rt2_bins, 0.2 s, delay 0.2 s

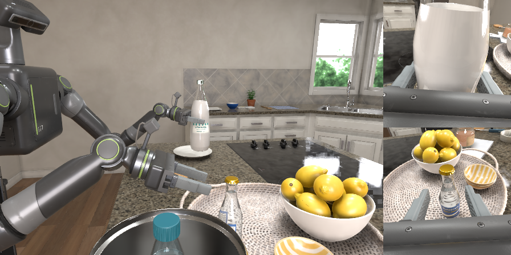R 617 -413 1082, 94 -8 -34, -9 -100 0, 57. L 734 161 1117, 90 -39 -18, -40 -92 0, 80. Camera 519 -894 1308, 15 97 -21, 99 -15 0

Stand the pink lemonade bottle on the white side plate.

0 128 128 128 128 128 128 123 127 144 128 128 128 132 93
